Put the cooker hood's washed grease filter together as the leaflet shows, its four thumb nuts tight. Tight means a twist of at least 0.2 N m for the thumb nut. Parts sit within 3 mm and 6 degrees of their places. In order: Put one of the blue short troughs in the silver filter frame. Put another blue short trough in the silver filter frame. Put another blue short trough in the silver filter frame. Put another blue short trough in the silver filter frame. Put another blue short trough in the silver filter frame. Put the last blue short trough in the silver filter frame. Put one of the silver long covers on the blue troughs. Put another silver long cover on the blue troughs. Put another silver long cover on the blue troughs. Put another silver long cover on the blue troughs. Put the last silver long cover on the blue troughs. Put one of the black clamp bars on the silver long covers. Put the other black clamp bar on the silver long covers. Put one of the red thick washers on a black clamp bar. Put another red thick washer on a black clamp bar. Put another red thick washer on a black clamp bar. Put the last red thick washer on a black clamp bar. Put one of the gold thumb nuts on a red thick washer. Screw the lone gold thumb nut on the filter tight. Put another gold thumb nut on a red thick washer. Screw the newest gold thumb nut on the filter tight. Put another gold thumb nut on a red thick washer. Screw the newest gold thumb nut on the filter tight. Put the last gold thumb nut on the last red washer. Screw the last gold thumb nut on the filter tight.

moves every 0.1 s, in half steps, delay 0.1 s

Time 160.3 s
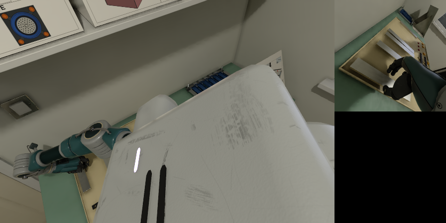C549 R384688332500600500583500556037t515522624i524574625m506574625r490540565l479539559e441614324

R504508496
R504506498i500501500
R504502500
hold
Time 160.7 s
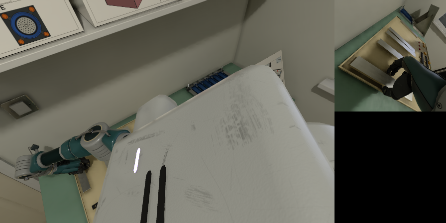C549 R384690332500600500583500556039t515520624i524574625m506574626r490540566l479539560e441615323

hold
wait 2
R508498500
R510498502
R512498504
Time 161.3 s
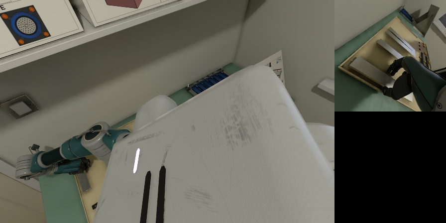C549 R385690333500600500583500556039t515519624i524574625m506574626r490540566l479539560e441615323

R510496502
R510498502
R510498504
R510498504
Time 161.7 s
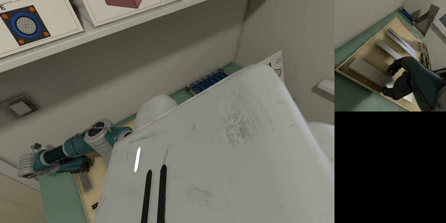C549 R386690334499600500583500556040t515519625i524574625m506574626r490540566l479539560e443615326

R510498502
R508498500
hold
hold
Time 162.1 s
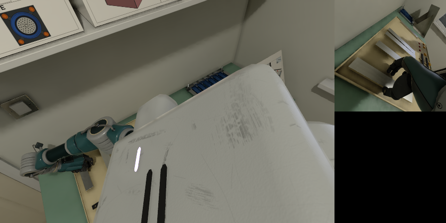C549 R387689334500600500583500556040t515519625i524574625m506574626r490540566l479539560e444615329

hold
R500498496
R496498496
R496500496
R500504496
R502504498
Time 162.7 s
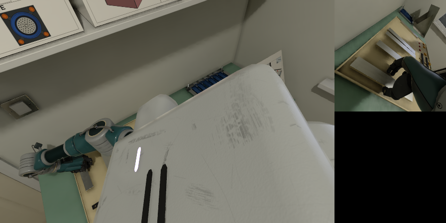C549 R386690334500600500583500556040t515519625i524574625m506574626r490540566l479539560e443615327

R504504498
hold
hold
Rt500501500m500499500
